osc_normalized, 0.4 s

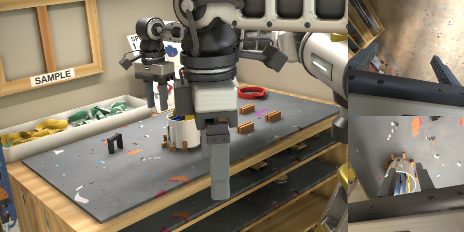R 443 -336 999, -1 1 -100, 70 -71 -1, 40. L 358 317 1119, 0 0 -100, 0 100 0, 110. Base. Camera 410 838 1377, -1 -94 -33, -100 3 -7

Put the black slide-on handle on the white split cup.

[0.498, -0.006, -0.196, -0.008, 0.000, 0.245, 0.28, 0.000, 0.000, 0.000, 0.000, 0.000, 0.000, -1.00, 0.000, 0.000, 0.000]
